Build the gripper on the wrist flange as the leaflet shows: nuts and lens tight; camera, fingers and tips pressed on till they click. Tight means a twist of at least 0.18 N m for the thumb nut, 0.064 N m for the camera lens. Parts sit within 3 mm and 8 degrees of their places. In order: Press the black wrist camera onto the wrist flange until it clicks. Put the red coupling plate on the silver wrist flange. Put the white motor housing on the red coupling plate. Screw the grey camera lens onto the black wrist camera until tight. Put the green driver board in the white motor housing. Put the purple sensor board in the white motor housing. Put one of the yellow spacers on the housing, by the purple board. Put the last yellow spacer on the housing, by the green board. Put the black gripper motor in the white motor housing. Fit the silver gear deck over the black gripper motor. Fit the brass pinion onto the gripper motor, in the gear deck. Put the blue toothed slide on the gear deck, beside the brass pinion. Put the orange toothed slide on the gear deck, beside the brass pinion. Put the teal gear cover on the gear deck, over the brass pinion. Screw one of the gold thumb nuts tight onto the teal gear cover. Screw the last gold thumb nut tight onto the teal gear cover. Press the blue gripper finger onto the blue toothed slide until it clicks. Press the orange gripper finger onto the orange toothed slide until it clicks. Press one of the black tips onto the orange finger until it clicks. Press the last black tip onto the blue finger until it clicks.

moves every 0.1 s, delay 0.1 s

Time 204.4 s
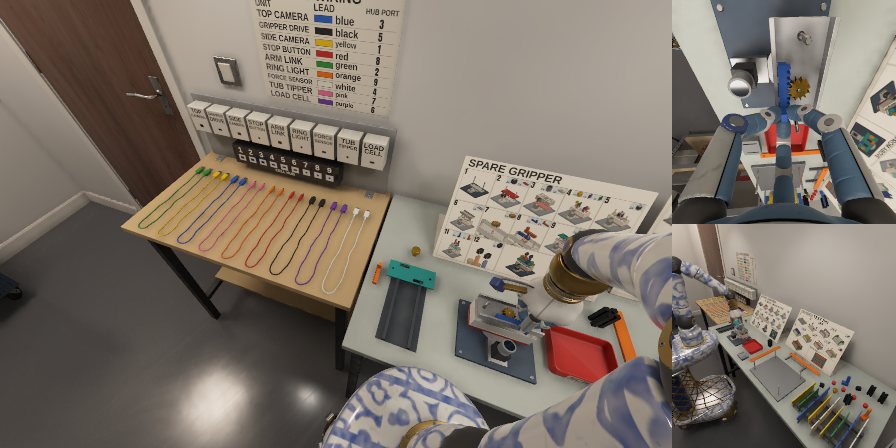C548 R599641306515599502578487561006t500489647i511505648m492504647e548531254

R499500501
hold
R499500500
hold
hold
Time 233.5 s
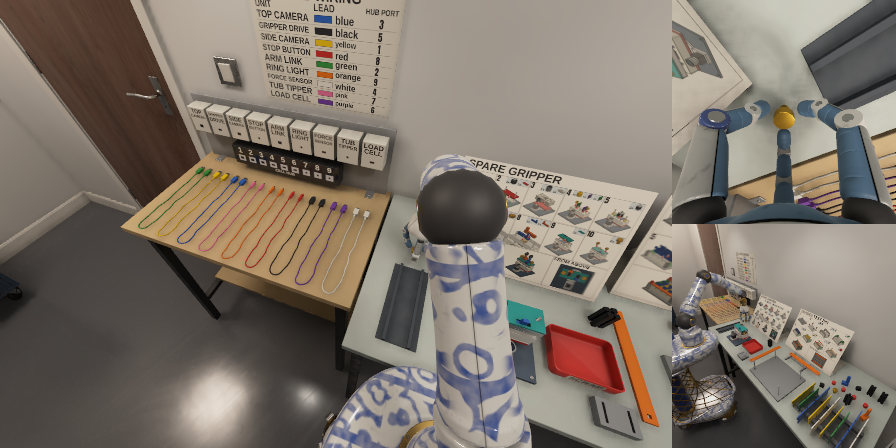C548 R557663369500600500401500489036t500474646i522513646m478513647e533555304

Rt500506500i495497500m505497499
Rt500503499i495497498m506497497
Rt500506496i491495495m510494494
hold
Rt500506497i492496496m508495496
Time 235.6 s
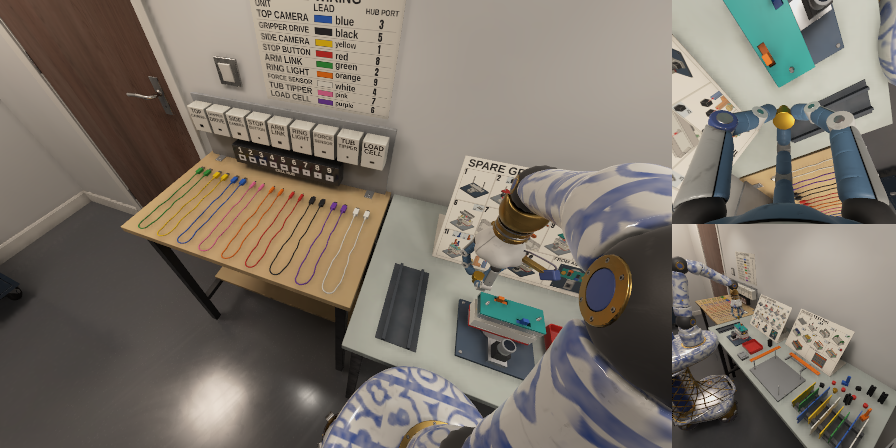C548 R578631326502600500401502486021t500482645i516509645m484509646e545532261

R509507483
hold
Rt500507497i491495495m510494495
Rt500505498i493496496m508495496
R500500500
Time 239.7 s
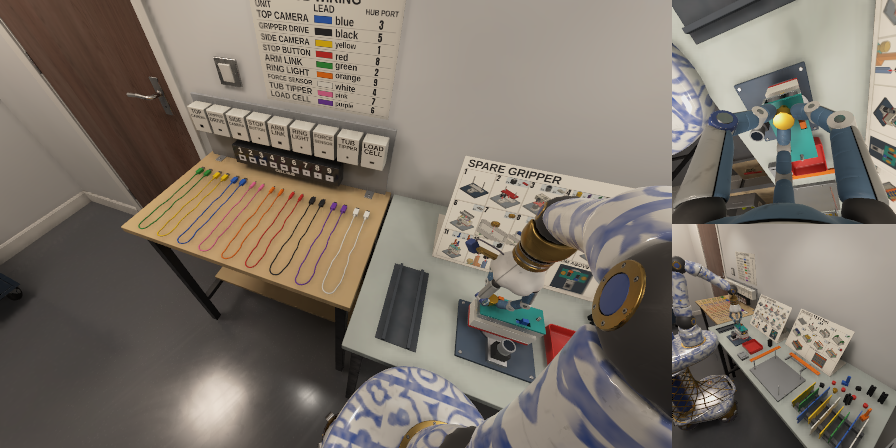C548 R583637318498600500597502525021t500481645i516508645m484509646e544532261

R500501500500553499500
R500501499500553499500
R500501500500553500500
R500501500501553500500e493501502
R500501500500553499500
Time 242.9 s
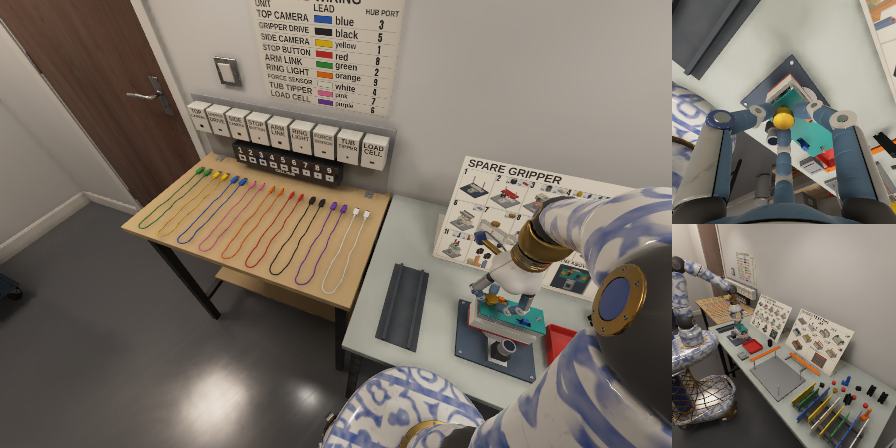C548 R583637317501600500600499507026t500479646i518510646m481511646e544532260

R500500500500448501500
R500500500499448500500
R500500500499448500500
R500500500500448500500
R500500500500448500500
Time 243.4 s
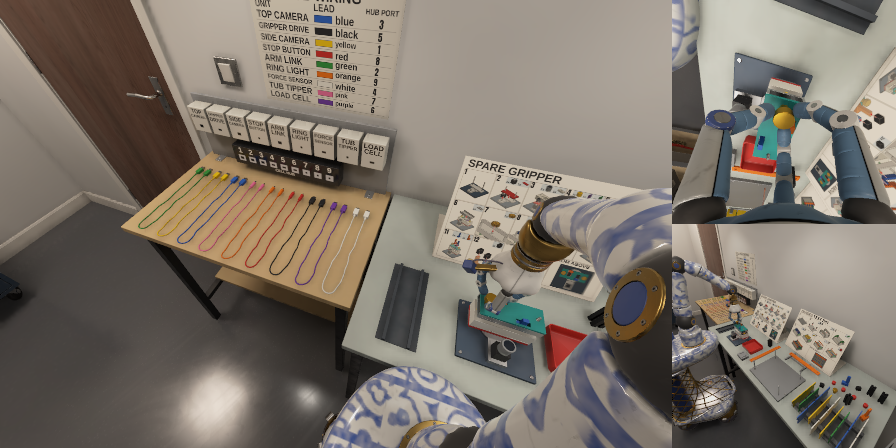C548 R583637317500600500549500587026t500479646i518510646m481511646e545532259

R500500500499449500500
R500500500499449500500t500499500
R501500500500448500500i501500500m499500500
R501499500500448500500
R500499500499448500500i501501500m499501500
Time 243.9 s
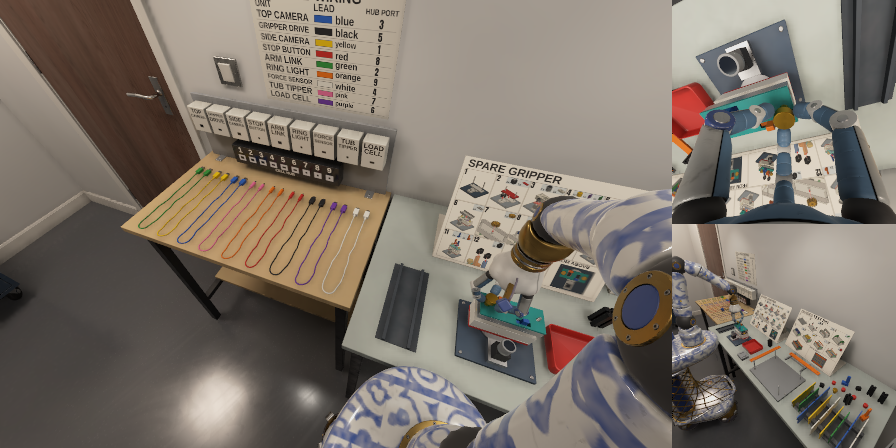C548 R583637317500600500456500590027t500478646i519510646m481511646e546532259

R500500500499448500500t500499500
R500500500499448500500
R500500500500448500500t500499501i501501501
R500500500500448500500t500499501
R500500500499448500500
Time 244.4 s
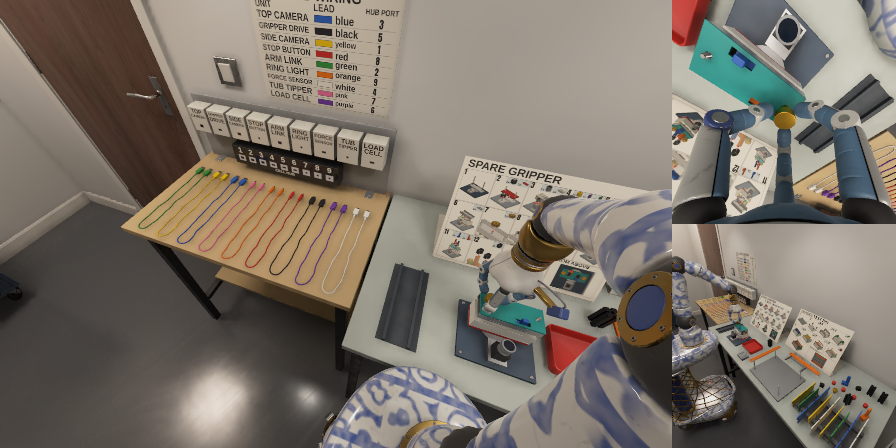C548 R583637317500600500401500512030t500477646i520511646m480512646e546532258

R500500500499460500500m499500500
R500500500500481500500
hold
hold
R500500500500500500500t500503500i497498500m502499500
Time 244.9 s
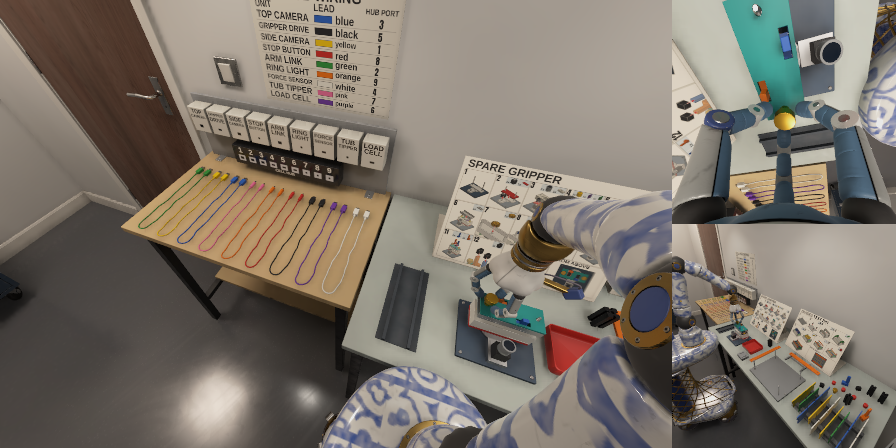C548 R583637317501600500409500457031t500477647i521512647m479512646e547532258

Rt500505500i495497500m504498500
Rt500505500
Rt500505500i495497500m504498500
Rt500501500i498499499m501500500
Rt500504498i494496497m505497498
Rt500507496i490494494m509495495
Rt500508496i488493494m511494495
R500499500500504500500m510494495
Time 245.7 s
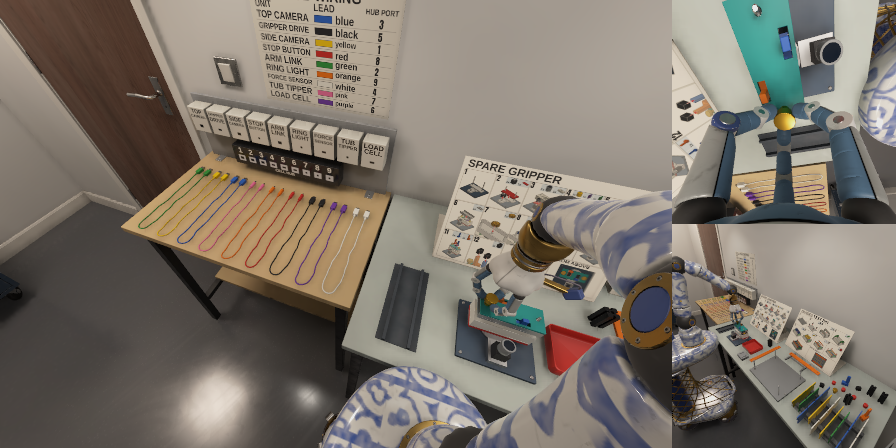C548 R583637317501600500410500457022t500482646i516509647m483510646e547532258

R500499500500522500500
R500499500501541500500t500506497i490495495m508495496
R500499500501550500500t500505498i491496496m507496497
R500499500500552500500t500506497i490495495m508495496
R500499501500552500500t500507497i489495495m509494496e496500503
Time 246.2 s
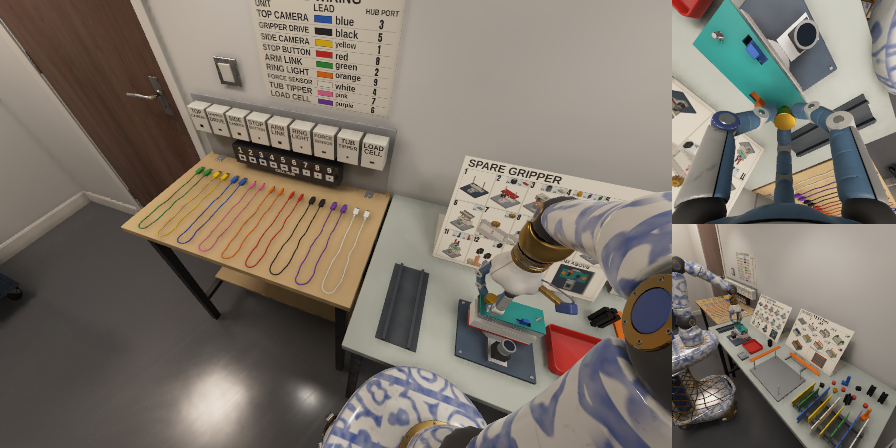C548 R583637317500600500400500508021t500482646i516509647m483510646e547532258

R500499501501552500500i488495494m509494495
R500499500501552500500
R500499500500552500500
R500499501500552500500
R500499501500552500500
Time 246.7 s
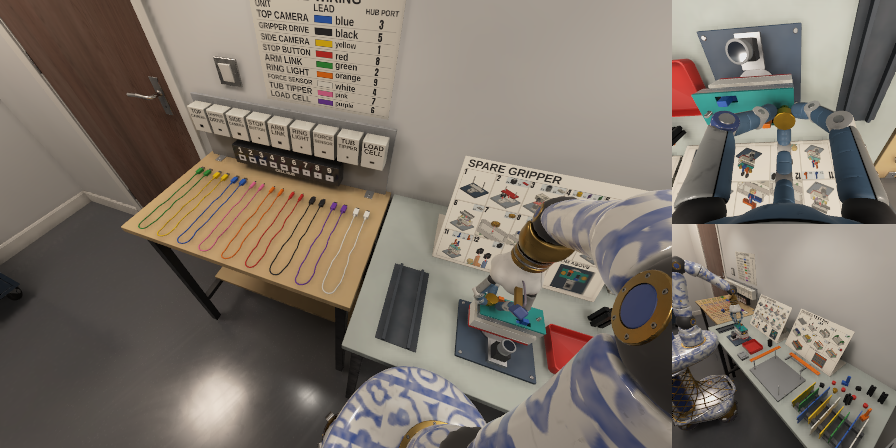C548 R583637317500600500451500587021t500482646i517509647m484509646e546532259

R500499500501552500500
R500499500501552500500
R501499500500552500500
R501499501500553500500e496500503
R500499501500552499500
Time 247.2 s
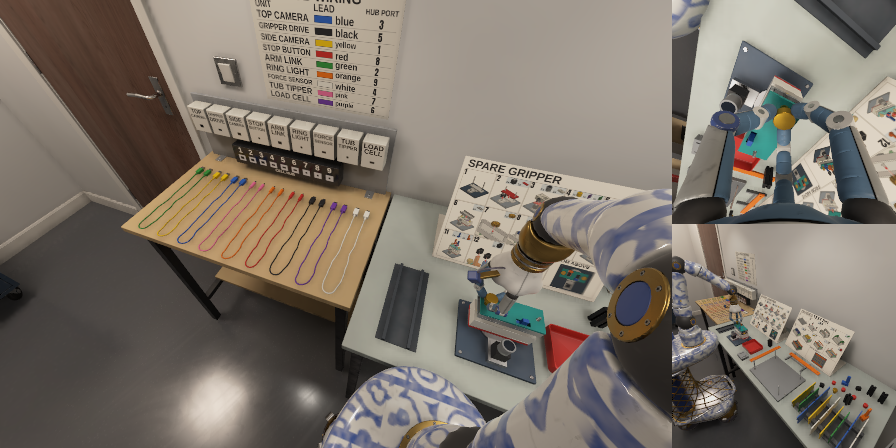C548 R583637317500600500545501589021t500482646i517508646m484509646e545532259

R500499500501552499500
R501499500501552499500
R501499500500552500500
R501499500500552500500e495501504
R501499500501552500500
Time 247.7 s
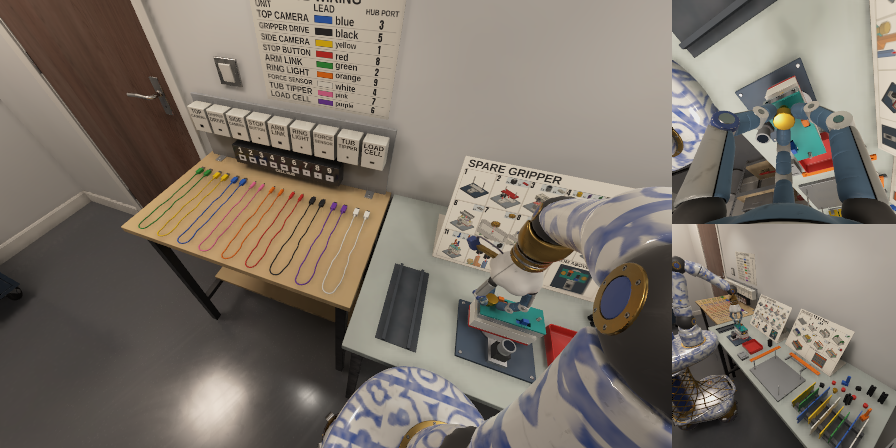C548 R583638317500600499599500511021t500482646i516508646m483509646e544532260

R500500500501552499500
R500500500500552499500
R500499500500552500500e492501505
R500499500500552500500
R500500500500552500500
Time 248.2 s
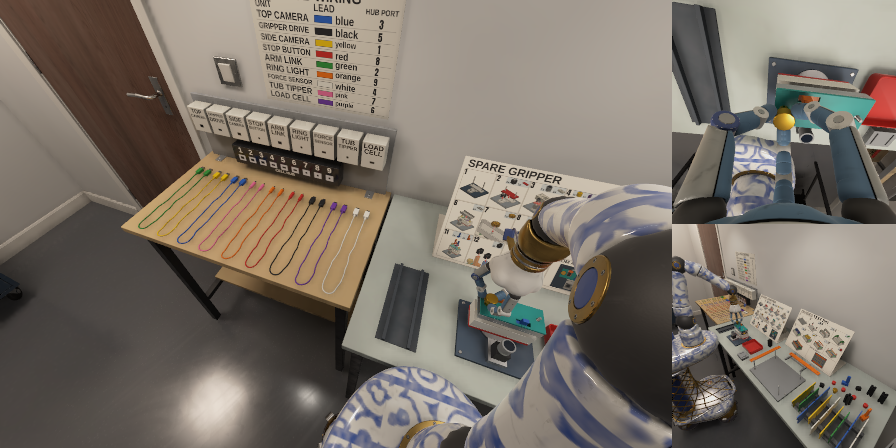C548 R583638317500600500565500424021t500482646i516509646m483509646e541532262

R500499500500552499500
R500499500500552499500
R500500500500549500500e478506516
R500499500500530500500
R500499500500510500500
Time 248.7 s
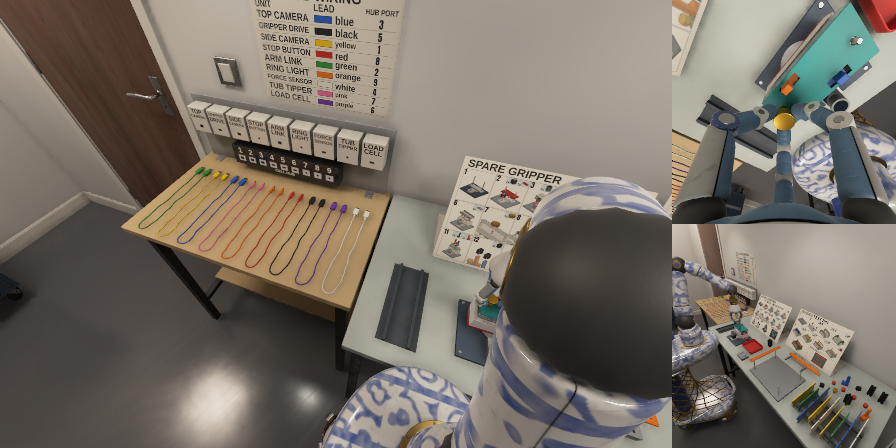C548 R583638318500600500474500403021t500482646i516509646m484509646e533534268

hold
Rt500505498i492498497m505496497
Rt500504498i494498498m504497498
Rt500501499i498499499m502499499
Rt500499500i500500499m500501500
Rt500499500i501500500m499501500
Rt500498500i501501500m499501500
Rt500498500i502501500m498501500
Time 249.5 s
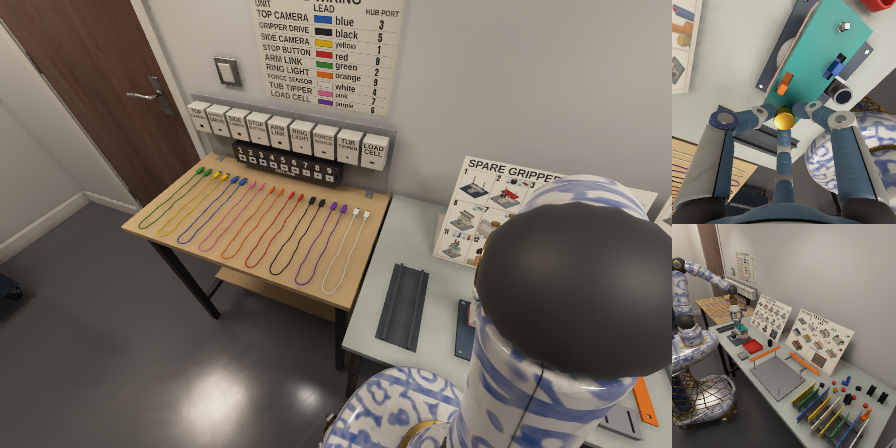C548 R583638318500600500466500406026t500480646i518510647m482511646e531535269

Rt500498500
Rt500498500i502501500m499500500
R500500500500497500500t500498500i501501500m499500500
R500500500500479500500
R500500499500459500500
R501500499500449500500m499501500
R500500500500448500500
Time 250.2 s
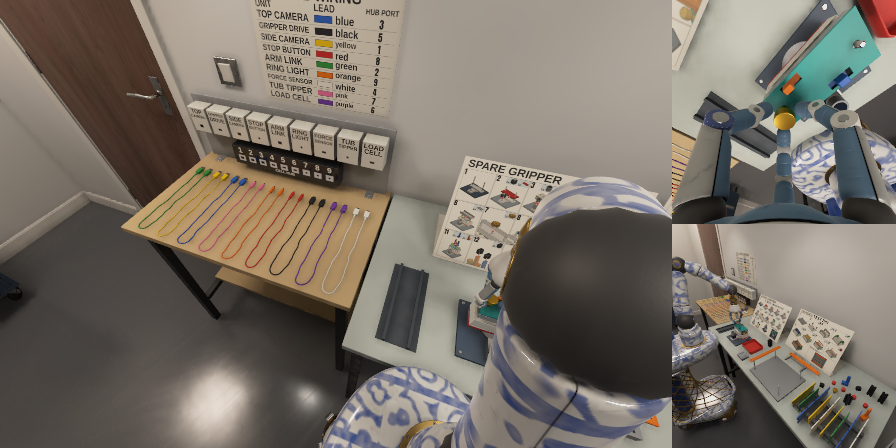C548 R583638317500600500496500400030t500477646i520511647m480511646e535533266

R500499501500448500500
R501499500500448500500
R501500500499448500500
R500500500499448500500
R500500500500448501500
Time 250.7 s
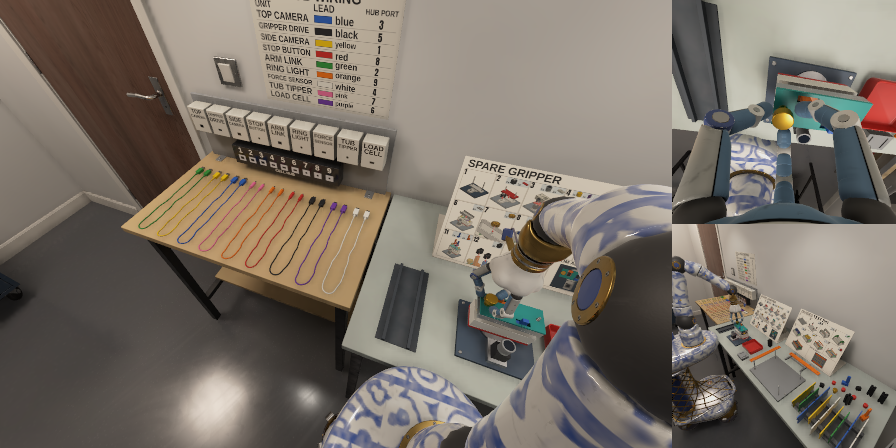C548 R583638317501600500581499442031t500477646i520511647m479512646e542532262

R500500499500448501500
R500500500500448500500
R500499500500448500500
R500499500499448500500
R500500500499449500500
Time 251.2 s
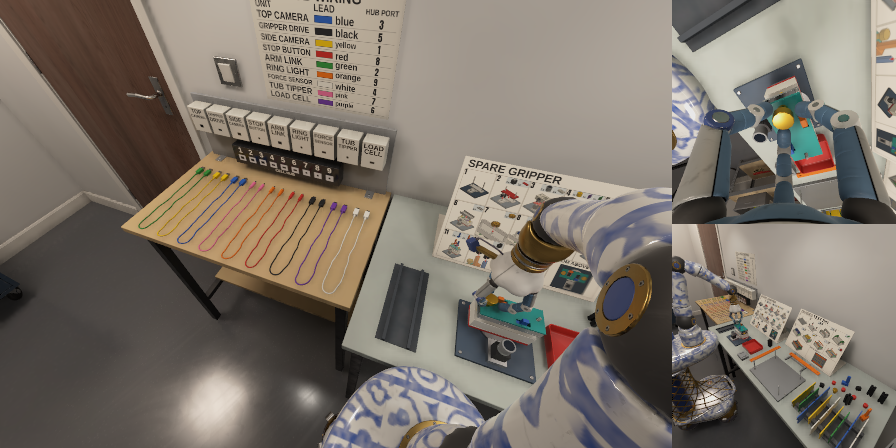C548 R583638317500600500593500536031t500477646i520511647m479512646e544532260

R500500500500449500500
R500500500500448501500
R500500500499448500500
R500500500499448500500
R500499500500448500500
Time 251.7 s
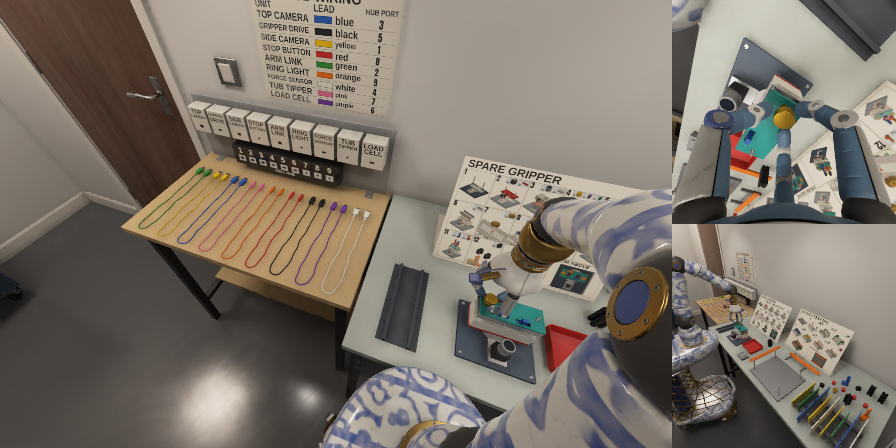C548 R583638317500600500522500597031t500477646i520511647m479512646e545532259

R500499500500448500500
R500500500499448500500
R500500500499448500500
R500500500499448500500
R500500500500448500500
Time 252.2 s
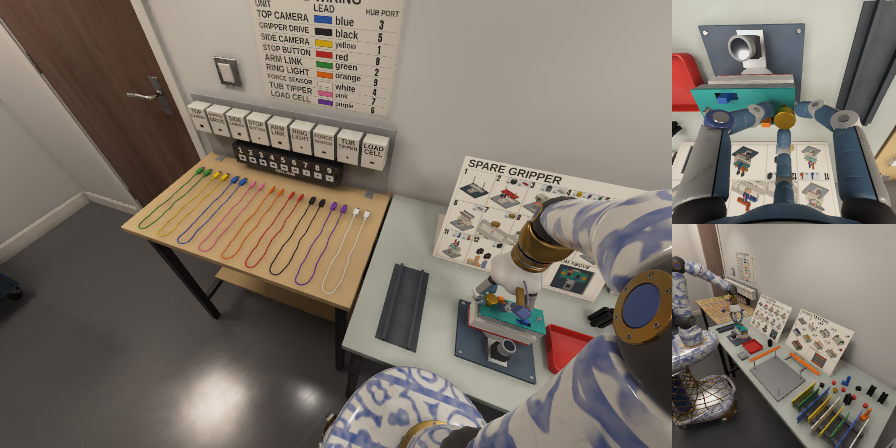C548 R583638317500600500425501566031t500477646i520511647m479512646e546532259

R500500500500448500500
R501500500499448500500
R500500500499448500500
R500500500500452500500
R500499500500470500500
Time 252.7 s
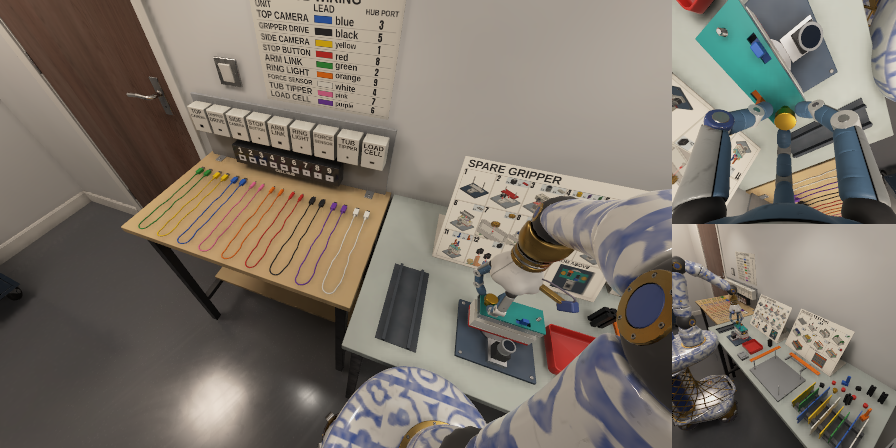C548 R583638317501600499401500483031t500477646i520511647m479512646e547532259

R500499500500489500500
hold
hold
Rt500502500i497499500m502499500
Rt500504500i496498500m503498500
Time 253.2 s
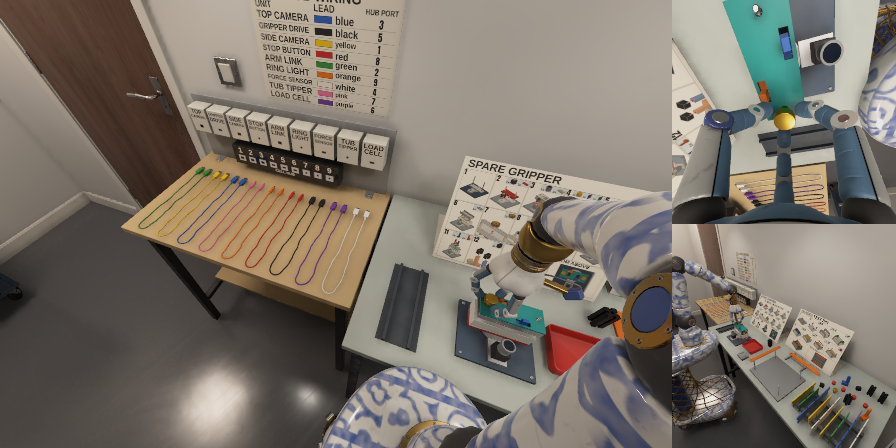C548 R583637317501600500410500457031t500477646i520511647m479512646e547532258

Rt500504500i496498500m503498500
Rt500504500i496497500m504498500
R500500500t500504500i500500499m504498500
Rt500501500i498499499m501499500
Rt500503498i493496497m505497497
Rt500505497i490494496m507496496
R500500500500504500500i491495496
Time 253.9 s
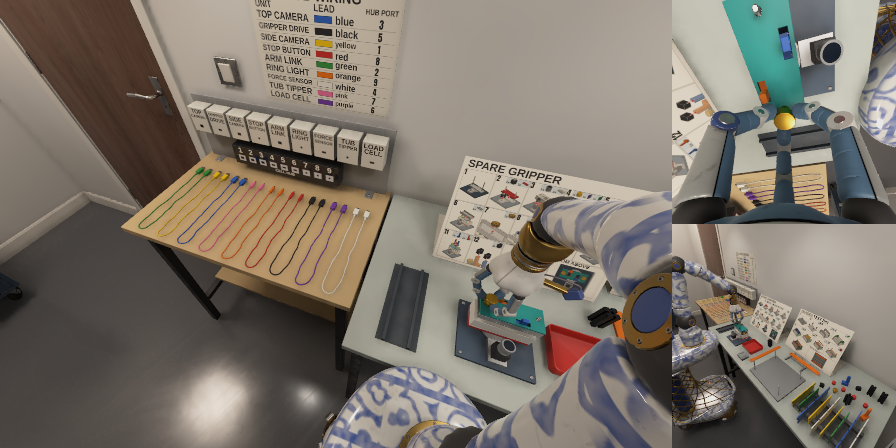C548 R583638317501600500410500457022t500482646i516509647m483510646e547532258

R500500500500522500500
R500500500500541500500
R500500500500550500500m507496497
R500500500501552500500t500506497i490496495m508495496
R500500500501552500500t500507497i489495495m509494496e496500502
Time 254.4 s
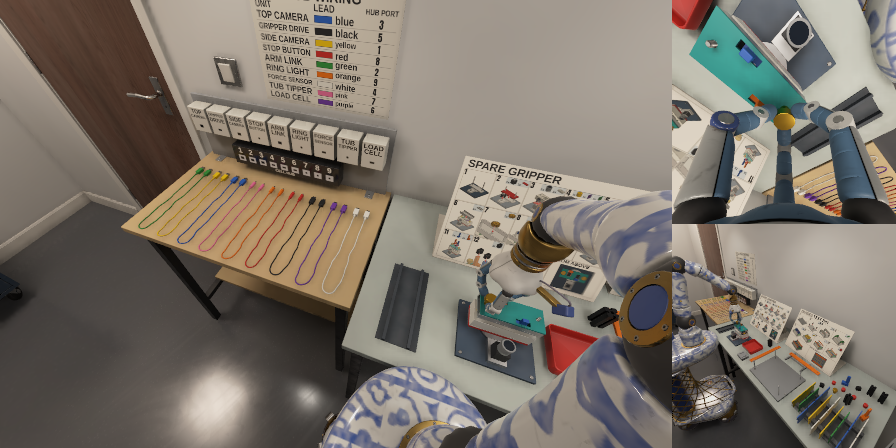C548 R583638317500600499401500517021t500482646i516508646m483510646e547532259

R501500500500552500500i488495495
R501499501500552500500m509494495
R501499501500552500500
R501500501501552500500
R501500500501552499500
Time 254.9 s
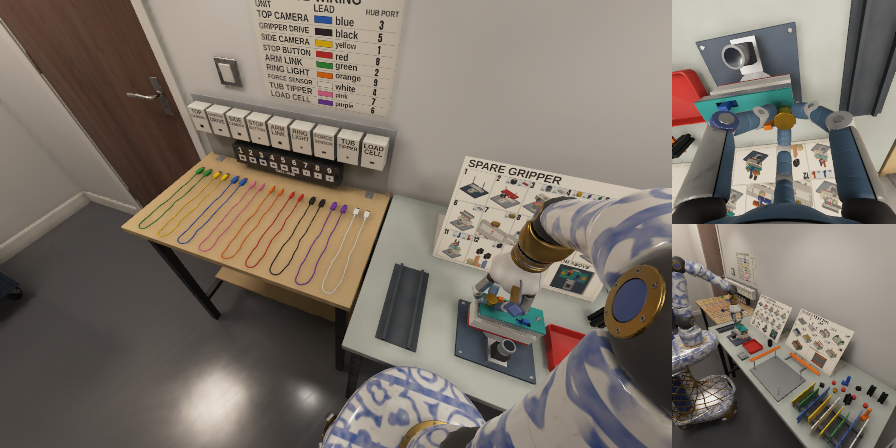C548 R583638317500600499459500591021t500482646i517508647m484510646e545532260

R501500500500553499500
R501500501500553500500
R501500500501552500500i487497494m507494496
R501500500501551500500
R501500500500552500500
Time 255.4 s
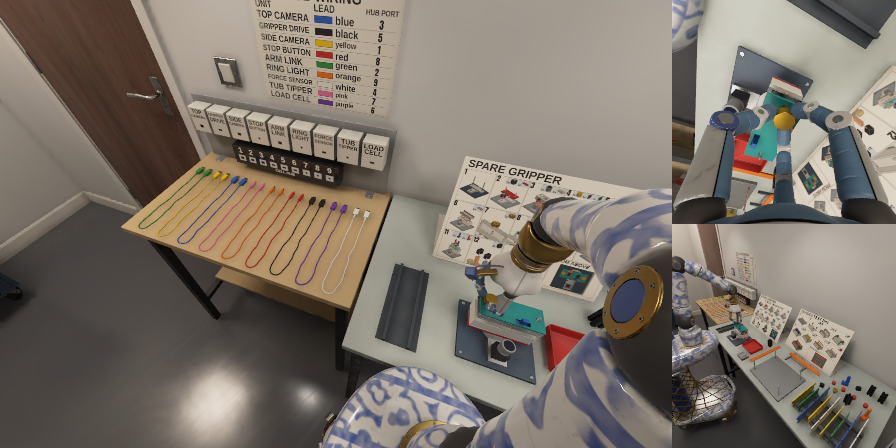C548 R583638317500600500554500584021t500482646i516508646m484509646e545532260

R501500500500552499500
R501500500500552499500e495501502
R501500499500552500500
R501500500500552500500
R501500499500552499500
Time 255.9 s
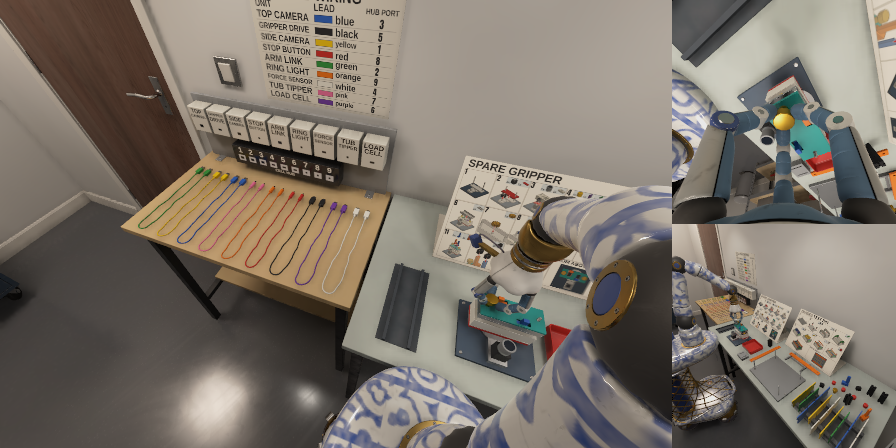C548 R583638317500600500600500502021t500482646i515509646m483509646e544532261

R501500499500552499500t500508497i490496496m510495496
R501500499501553500500e494500503
R501500499501553500500
R500500499500552499500
R500500499499552499500
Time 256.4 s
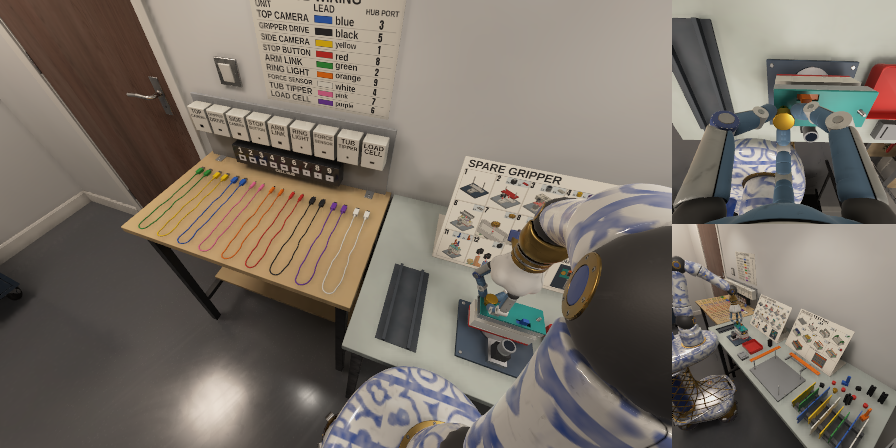C548 R583638317500600500557500418021t500482646i516508646m483509646e541532262

R500500500500552500500
R500500500500552500500e482505513
R500500499500548500500
R500500500500530500500
hold
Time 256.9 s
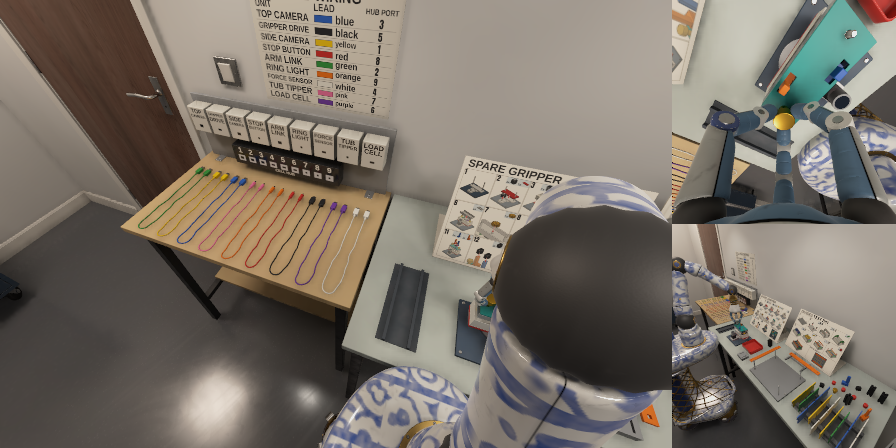C548 R583638317500600500469500405021t500482646i516509647m483509646e533534267

hold
Rt500505498i492498497m506496497
Rt500504499i494498498m505497498
Rt500501499i498499499m502499499
Rt500499500i501500500m500501500
Rm499501500
Rt500498500i501501500m499501500
Rt500498500i502501500m498501500
Rt500497500i502502500m498501500
Ri503502500
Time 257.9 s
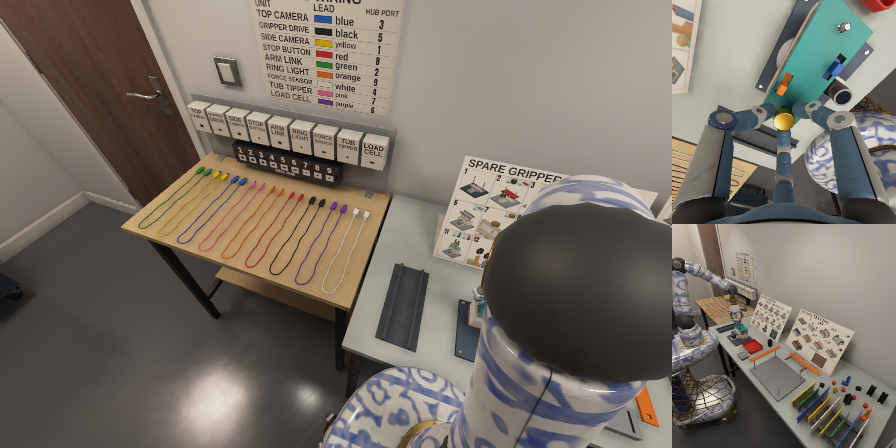C548 R583638317500600500466500406027t500479646i518510647m481511646e532534269

hold
Rt500499500
R500500500500497500500
R500500500500479500500
R500500500500459500500
R500499499500450500500
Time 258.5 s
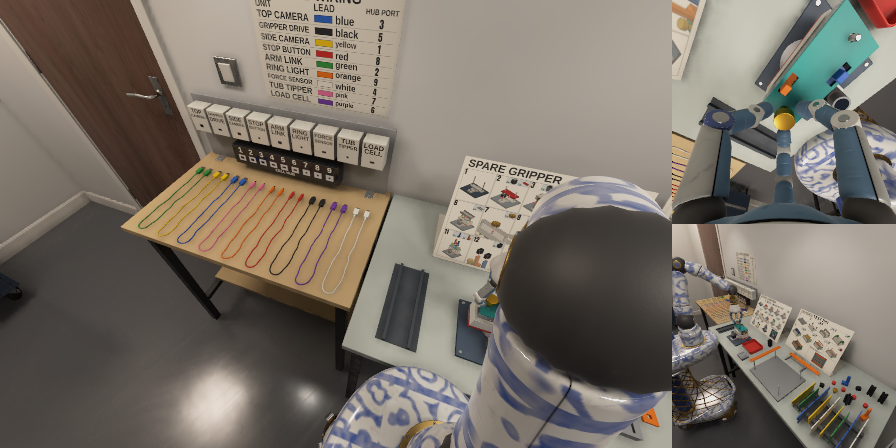C548 R583638317500600500487500401031t500477646i521512647m480511647e534534267

R500499500500448500500
R500500500500448500500
R500500500500448500500
R500500500500448500500
R500500500500448500500
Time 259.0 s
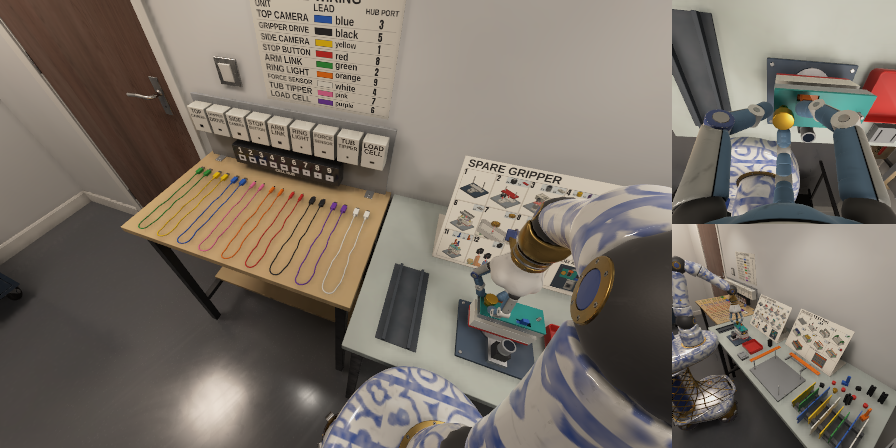C548 R583638317500600500575500434031t500477646i521512647m480511647e542532261

R500500500499448500500
R501499500499448500500
R500499500500448501500
R500500500500448501500
R500500500499448500500
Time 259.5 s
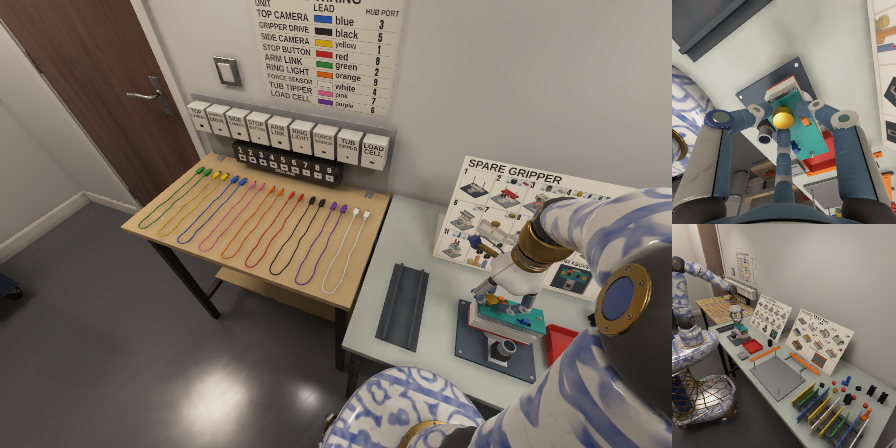C548 R583638317500600500597500526031t500477646i521512647m480511647e544532260

R500500500499448500500
R500500500500448500500
R500500500500448500500
R500500500499449500500
R500500500499448500500
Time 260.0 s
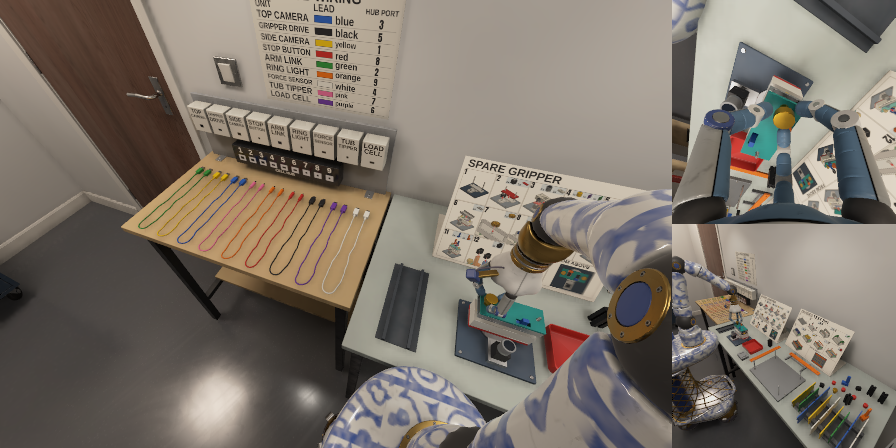C548 R583638317501600500531500595031t500477646i521512647m480511647e545532259

R501499500499448501500
R500499500500448501500
R500500500500448500500
R500500500500448500500
R500500500499448500500
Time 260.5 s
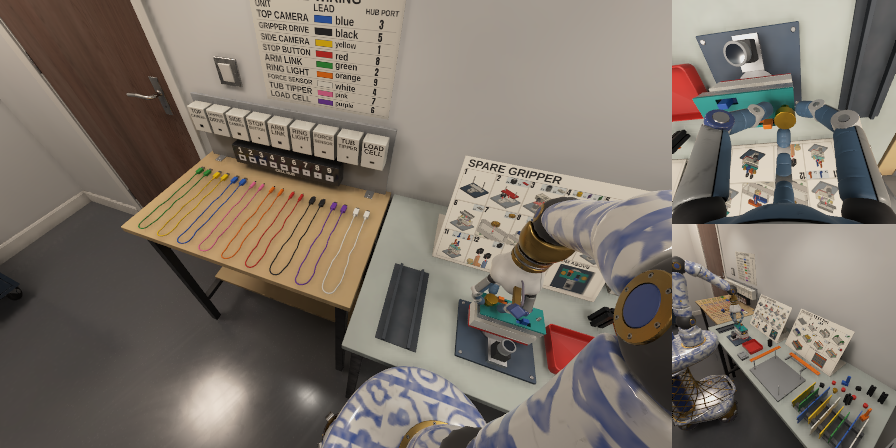C548 R583638317500600500438500579031t500477646i521512647m480511647e546532259

R500500500499448500500
R500500500500448500500
R500500500500448500500
R500500500500448500500
R500499500500452500500
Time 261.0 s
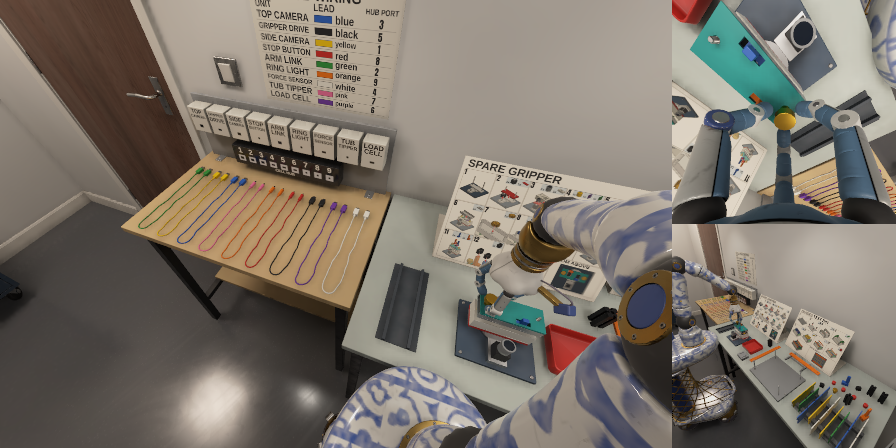C548 R583638317500600500400500493031t500477646i521512647m480511647e547532259

R500499500500470500500
R500500500500489500500
hold
hold
Rt500502500i497498499m502499500
Rt500508500i495497499m504498500
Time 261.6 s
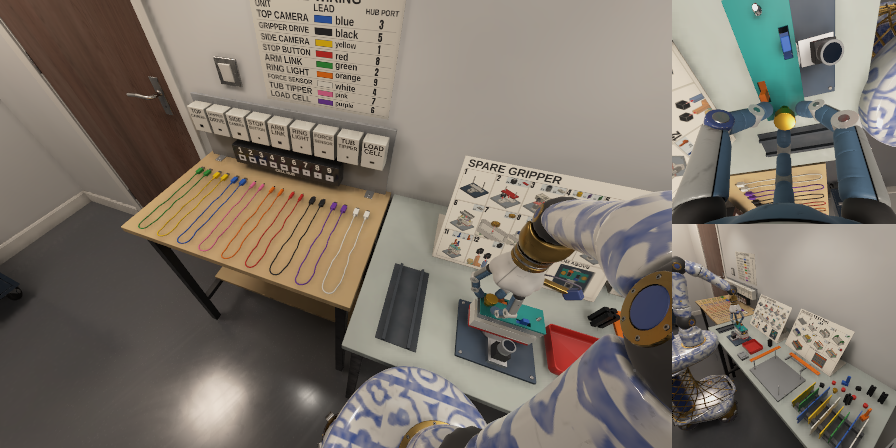C548 R583638317500600500410500457031t500477646i521512647m480511647e547532259

Rt500504500i495497500m504498500
Rt500505500i496498500m504498500
R500500500500504500500t500503499i496498498m505497498
R500500500500522500500t500512495i486492492m515492492
R500500500500541500500t500519490i477487485m523486485
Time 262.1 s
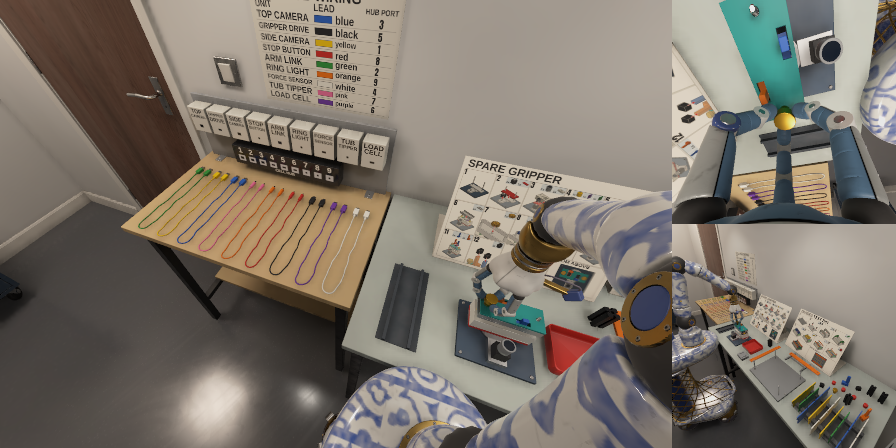C548 R583638317500600500407500463022t500482647i517509647m483510647e547532259

R500500500500550500500t500520488i474486483m525485483
R500499500500552500500
R500499500500552500500t500519489e496500502
R500499500500552500500m523485484
R500499501500552499500i474487483
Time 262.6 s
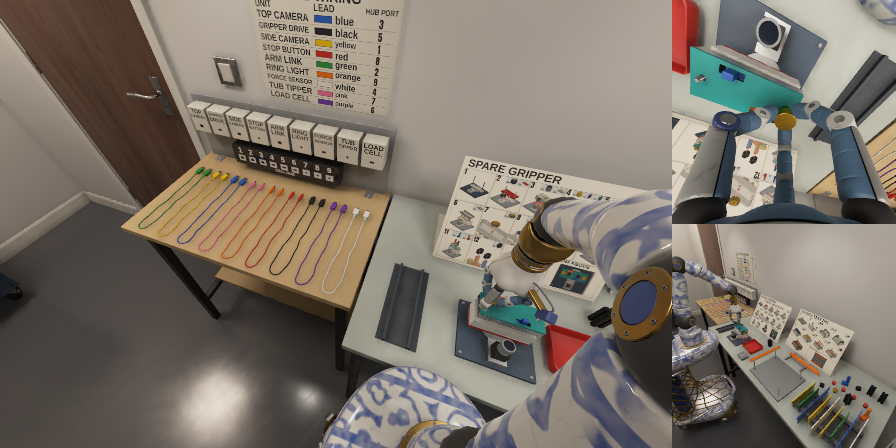C548 R583638317500600500415500553019t500484646i517508646m485510646e546532259

R500499501501552499500
R500499501501552500500
R500499501501553500500
R500499501500552500500
R501499501500552500500
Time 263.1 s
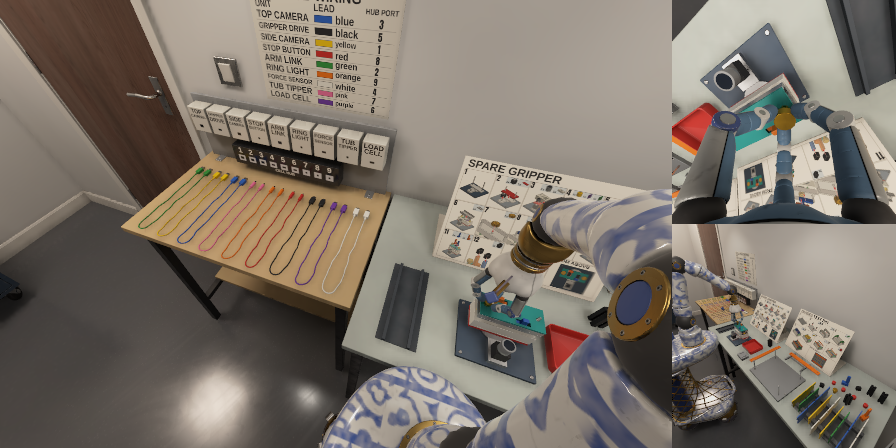C548 R583638317500600500498500600019t500483646i516508646m485509646e546532259

R501499501501552500500
R501499501501552499500
R501499501500552499500e496500502
R501499501500552500500
R501499501501552500500
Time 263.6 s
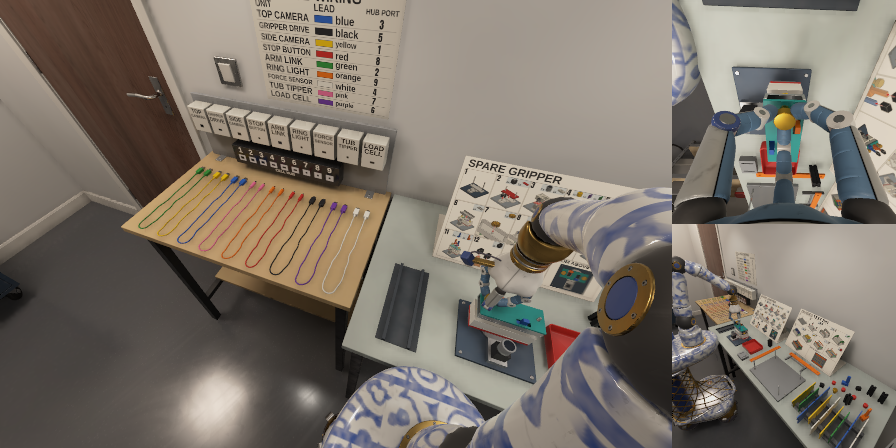C548 R583638317500600499582500557019t500483646i516508646m485509646e545532260

R502499501501553499500
R502499501500552499500
R502499501500552500500i474489484m522485484e495500503
R502499500501552499500
R501499500501552499500
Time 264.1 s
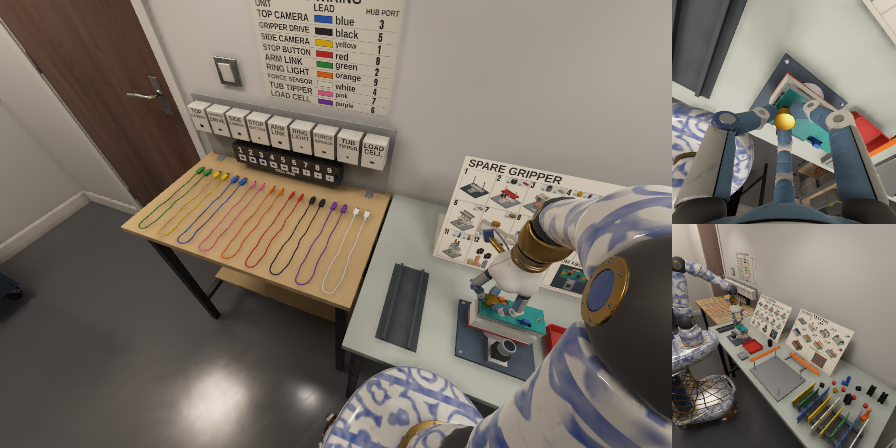C548 R583638317500600499593500464019t500483646i516507645m485510646e543532261

R501499500500552500500e493501504
R502499500500553500500i473491484m521482485
R502499500500553499500e489501507
R502499500500553499500i472494484m519480485
R501499500500553499500
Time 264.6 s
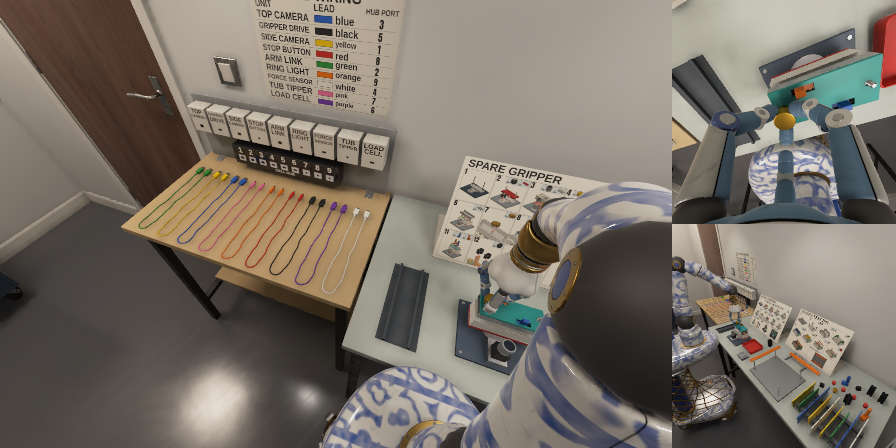C548 R583638317500600500522500402019t500483646i518504645m487512645e540533263

R501498499500549500500t501520489i470496484m517477485
R501498499500531500500i471500484m516474484
Rt501520489i470504485m514471484
Rt501519490i471505486m513469484
Rt501520489i471506486m513468483
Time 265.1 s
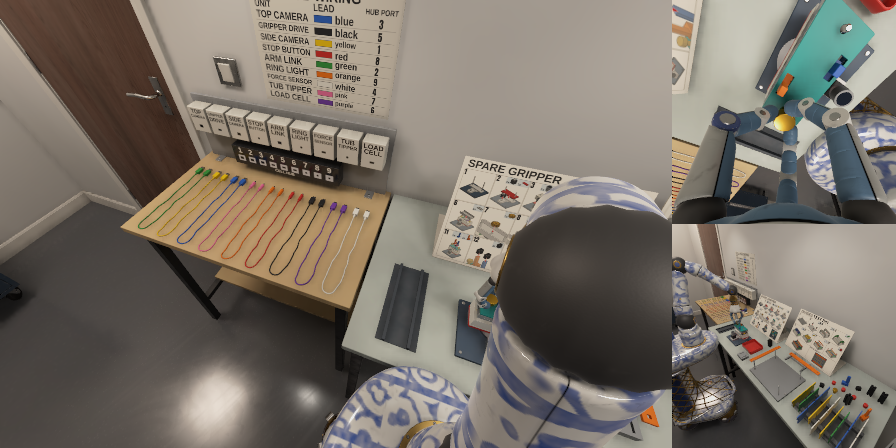C548 R583638317500600500466500406019t500484645i516500644m489516645e534534267

Rt501515493i477503490m512475488
Rt500505498i493500498m505493497
Rt500499500i501500500m500501500
Ri501501500m499500500
Rt500499500i501502500m498500500
Rt500499499i501502499m497500499
Rt500498499i502502499m497501499
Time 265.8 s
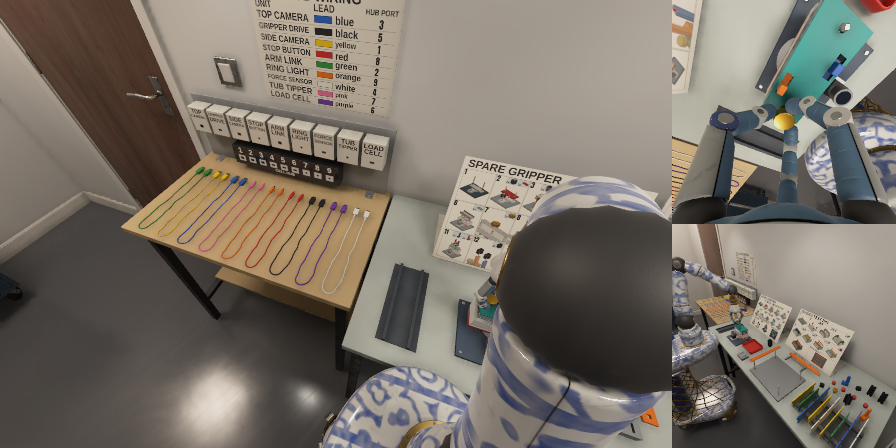C548 R583638317500600500466500406024t500481646i519500645m488517646e534534267

Rt500498499i501502500m498501500
R500499500
R500494500t500499500i501505501m497497501
R500487500t500498501i500507501m496496501e498498492
R500479499i500507501m496495501e491500494
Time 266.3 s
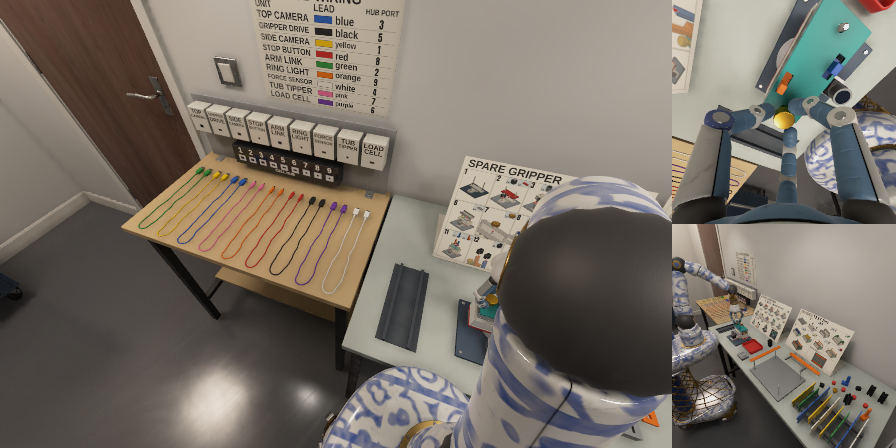C548 R583637317500600500466500406028t500479645i520503645m485517645e534534266

R499475499i500505501m497497501e488500494
R499482500e493500496
Rm499499500
hold
hold
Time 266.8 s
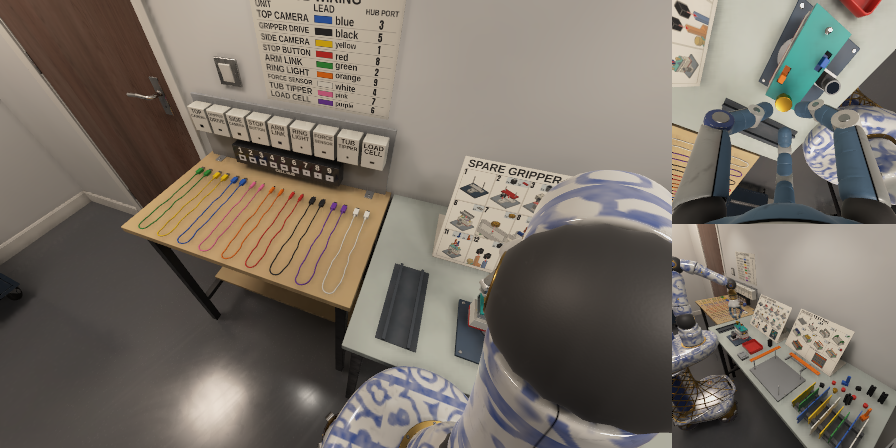C548 R583628317500600500466500406030t500477646i520511646m480512647e530533264

hold
B500497500
B500493500
R501500500500501500500 B499487500
B498482500
